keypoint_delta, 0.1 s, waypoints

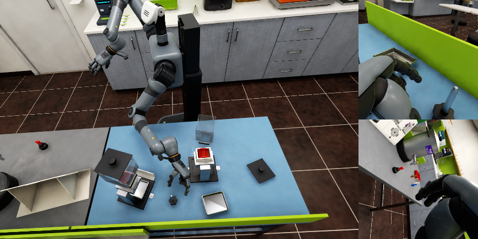R -565 689 989, -58 80 14, -50 -22 -84, 86, tips 16 -4 124, 28 98 125, 6 98 124, -17 98 121. L -66 907 286, -28 73 -63, -92 0 40, 53, tips 17 1 124, 28 -93 125, 6 -44 75, -13 -40 67. Base. Camera 1707, -5 78 62, 100 7 0

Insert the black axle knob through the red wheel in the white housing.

R501500501501501503497499495t500500500i500500501m500499500r500500500 L497506495504500499496499502t500497500i499503500m500500500r500500500 B500500500
